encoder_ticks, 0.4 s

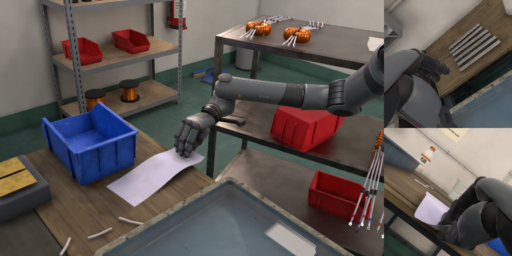R joints -34 30 53 86 120 -65 -84, 282 -634 10, 64 10 -77, 76 12 64, 0, tips 16 39 124, 24 50 125, 6 50 126, -13 48 121. L joints 94 42 -73 84 -113 77 -115, 605 -34 248, 0 0 -100, -100 0 0, 96, tips 17 13 122, 29 -106 123, 6 -107 125, -18 -107 121. Torso joints 577. Camera 847 -33 571, -60 -62 -50, -73 68 3
1667,2395,2652,3023,3417,1305,1097,0,16,39,124,24,50,125,6,50,126,-13,48,121,3123,2521,1216,3009,766,2926,745,96,17,13,122,29,-106,123,6,-107,125,-18,-107,121,577

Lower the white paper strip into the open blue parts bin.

1661,2394,2660,3037,3429,1288,1102,0,18,53,120,23,41,122,6,44,123,-13,48,121,3123,2522,1216,3010,766,2926,745,96,17,13,122,29,-106,123,6,-107,125,-18,-107,121,577
